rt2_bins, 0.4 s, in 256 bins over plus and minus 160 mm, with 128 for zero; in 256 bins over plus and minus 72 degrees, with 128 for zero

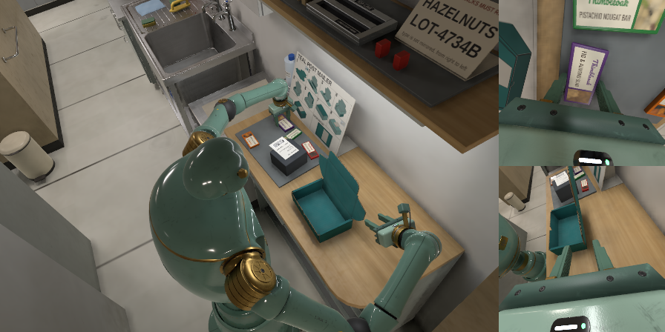R 494 -132 188, -9 82 -57, 100 5 -8, 40. L 469 591 25, 0 0 -100, -99 -16 0, 54. Base. Camera 71 -570 1212, 10 63 -77, 93 -34 -16

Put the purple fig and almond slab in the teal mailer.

0 128 128 128 128 128 128 162 127 124 177 128 128 128 155 128 128 128
